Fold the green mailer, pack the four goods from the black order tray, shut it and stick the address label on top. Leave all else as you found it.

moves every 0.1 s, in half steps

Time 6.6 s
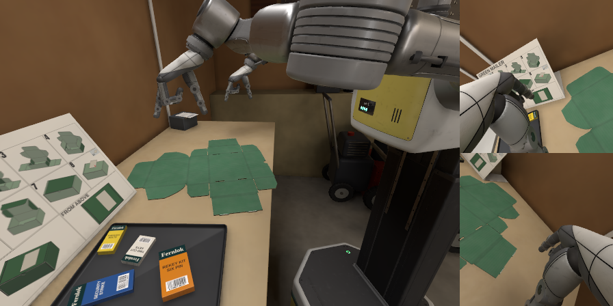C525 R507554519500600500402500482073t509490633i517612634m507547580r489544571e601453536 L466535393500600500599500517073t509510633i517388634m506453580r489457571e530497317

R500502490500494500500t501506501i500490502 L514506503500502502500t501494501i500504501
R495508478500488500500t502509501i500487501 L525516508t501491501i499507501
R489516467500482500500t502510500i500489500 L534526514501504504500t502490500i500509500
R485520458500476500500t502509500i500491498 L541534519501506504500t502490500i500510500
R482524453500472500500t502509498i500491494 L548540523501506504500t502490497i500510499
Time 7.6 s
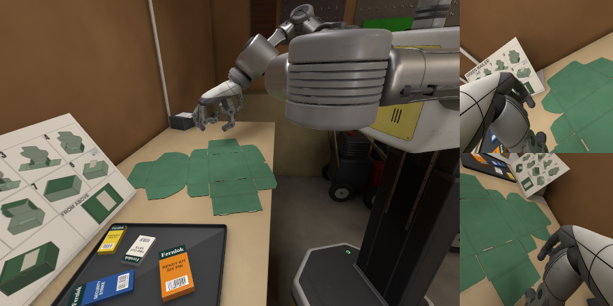C525 R498566499500600500418500443034t514516626i517584625m507547580r489544571e586474548 L486553404491600500599509507029t515480623i516417624m506453580r489457571e530508317

R481528449498470500500t501510499i501491499m500500498r500500498 L552544526501506506500i501510499
R478528452500472502500t500499500i500500499m500499500r500499500 L555544529501506504500i501505500
R478526450500472502500t499500500i500500499m500500501 L555544529499508504500t500498500i500504500e495528523
R480524444500470500500t500498497i499503499r500500501 L554542526499508506500t500497500i500502500
R482524443502468500500t500500498i499502500 L554544522501506506500t500500499i501507498r500500499
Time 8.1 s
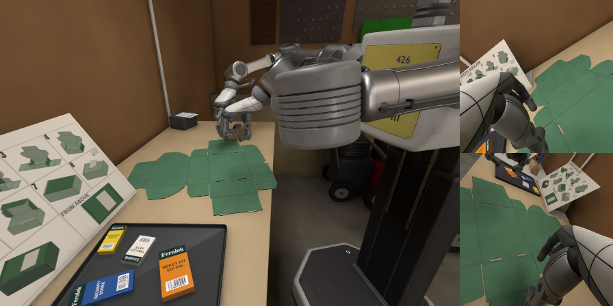C525 R492575484500600500439500421029t514519624i516582624m507547580r489543571e575511555 L501566413485599501599515500017t516473622i517427623m506453580r489457571e528517323

R482526443502468500500i500502500 L554546522501506504500t500499500i500501500r500500499
R484526445500470500500t500499500 L552544524499508504500t500498500i500501500r499500500e497532530
R485528447500470500500 L554544526499508506500t501492498i501505498m500500498r500500498
R483528449500470502500 L554542526501508506500t500499500i500499500m500500501r500500501
R481528449500470502500 L552544524501508506500m500500501e501534533
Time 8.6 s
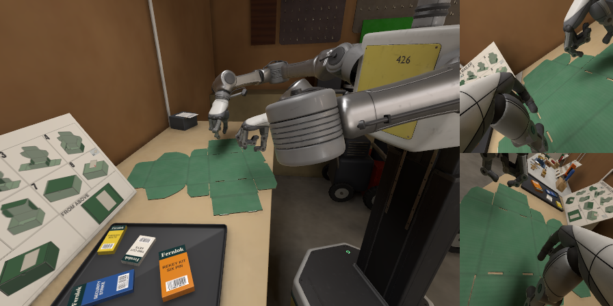C525 R486583469500600500465500406031t514518623i516584624m507547581r489543571e560530548 L514579420479598502598521493012t516469621i518430623m506453580r489457571e528527331

R481526447500470500500 L554546524501506506500
R481526449500470500500 L554544524501506506500
R484524453500472502500 L552540522499506504500e504532538
R485522456500476502500 L547534519499506504500
R487516464500482500500 L535524516501506504500
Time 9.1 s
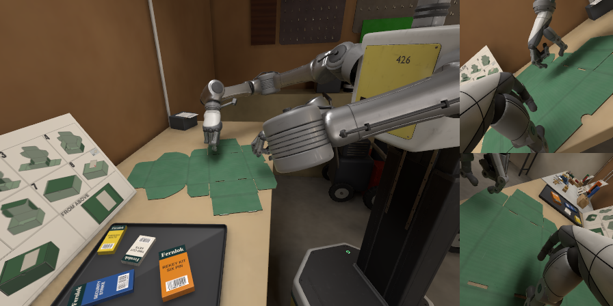C525 R482590457500600500489500401031t514518623i517584624m507547581r489543571e546541536 L526589426475597503596526488015t516471622i518427623m506453580r489457572e528537342

R492512474500486500500 L524520512
R495504485 L513510505500502500500
L508502500
L504498499
hold
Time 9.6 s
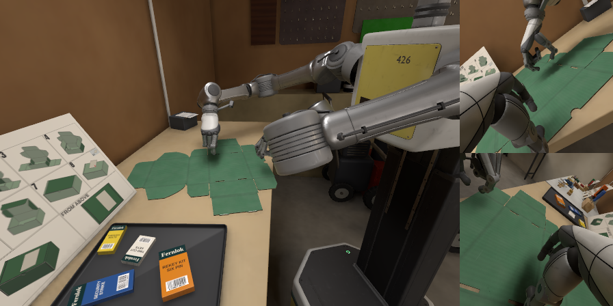C525 R480592454500600500495500400031t514518623i517584624m507547581r489543571e543543533 L529592428474596504595527486015t516471622i518427623m506453580r489457572e529539344

R502498498
R502498498500498500500
hold
R502498498 L503496497
hold
hold
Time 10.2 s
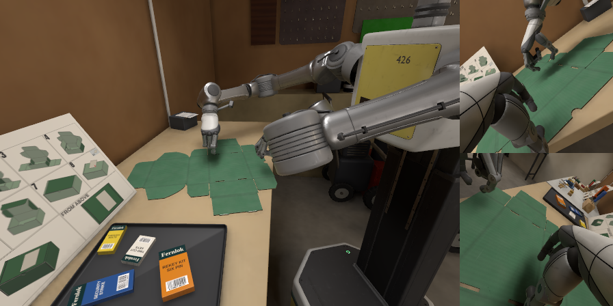C525 R480592454500600500496500400031t514518623i517584624m507547581r489543571e543544533 L529592428474596504595526486015t516471622i518427623m506453580r489457572e529539344

hold
R502502498 L500502502
R502506500 L499506506
R502510500 L497512512
R502514500 L495514513e499502514
R502516498500500502500 L495514513
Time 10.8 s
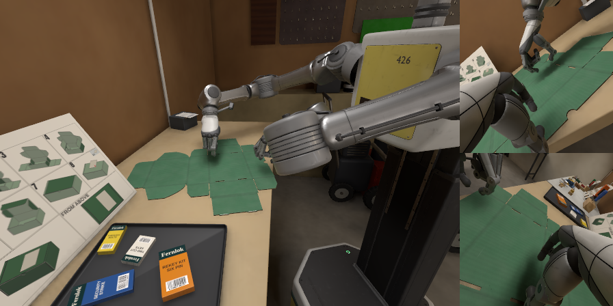C525 R480595454501600500496500400031t514518623i517584624m507547581r489543571e543545533 L528594430474596504595526486015t516471622i518427623m506453580r489457572e529540346

R502514498 L495514511
R502512498498500500500 L497514512
R503514497 L497514512
R500510498 L498510510
R500506498 L499506506
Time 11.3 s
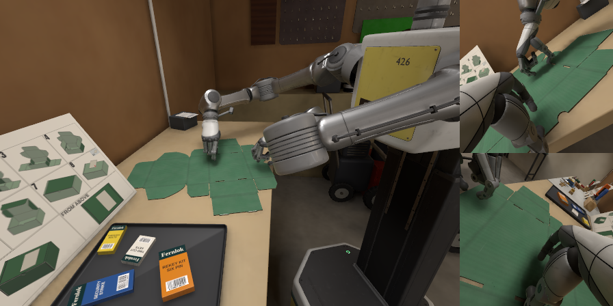C525 R480599454501600498496499400031t514518623i517584624m507547581r489543571e544548532 L527598434474596504595526486015t516471622i518427623m506453580r489457572e530542349

hold
hold
hold
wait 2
R505496497
hold
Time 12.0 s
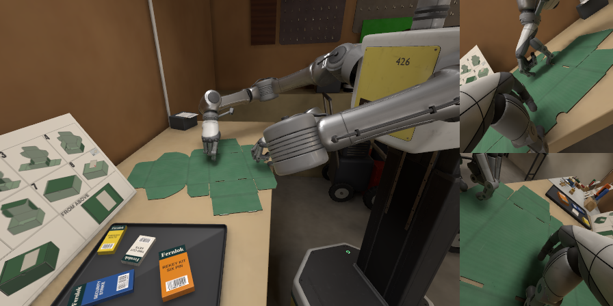C525 R480599454500600498496499400031t514518623i517584624m507547581r489543571e544548532 L526599434474596504595526486015t516471622i518427623m506453580r489457572e530542349

hold
R502496498
hold
R502498498
R502502498
R502508498
R502510498
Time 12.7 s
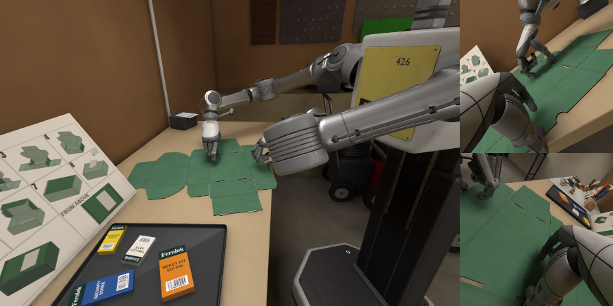C525 R480600454500600498496498400031t514518623i517584624m507547581r489543571e544548532 L526599434474596504595526486015t516471622i518427623m506453580r489457572e530542349

R502508498
R502510498
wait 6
Ri499501501
Rt500501502
hold
R502510500
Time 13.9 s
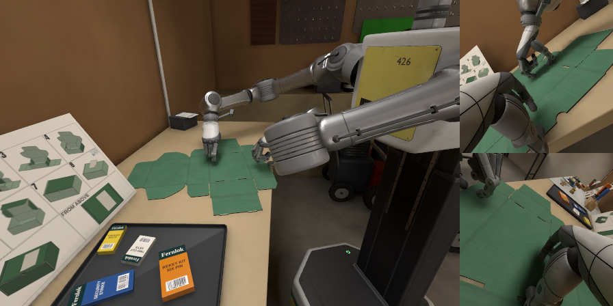C525 R480601454500600499496499400031t514518623i516583624m507547581r489543571e544549532 L527599434474596504595527486015t516471622i518427623m506453580r489457572e530542349

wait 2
L500500498
R502510498
L500502498
R502508498
L502502498
Ri500501500
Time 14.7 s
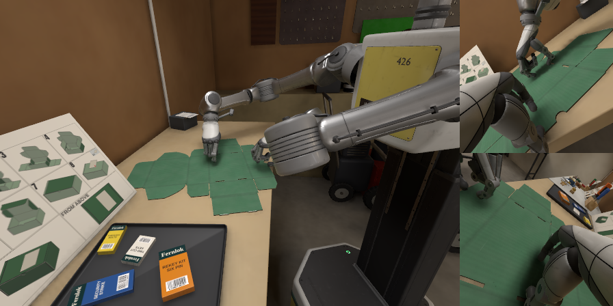C525 R480601454500600499496499400031t514518623i516583625m507547581r489543571e544548532 L526599434474596504595527486015t516471622i518427623m506453580r489457572e530543349

hold
L500502500
hold
hold
L502502498
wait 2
